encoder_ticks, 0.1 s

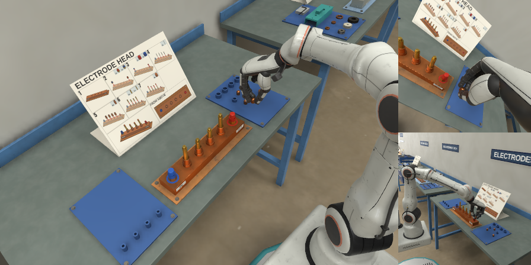R joints 33 -2 113 21 51 -73, 549 -193 124, 1 -1 -100, 99 12 1, 6, tips 21 53 176, 34 81 178, 9 80 178, -14 58 84, -30 58 76. Torso joints 408. Base. Camera 46 449 826, 54 -41 -73, -66 -75 -7
2420,2024,3335,2283,2624,1216,6,21,53,176,34,81,178,9,80,178,-14,58,84,-30,58,76,408,0,0,2048

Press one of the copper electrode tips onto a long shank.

2355,1972,3349,2228,2631,1320,0,22,60,174,33,77,177,9,76,177,-15,58,81,-30,59,73,408,0,0,2048
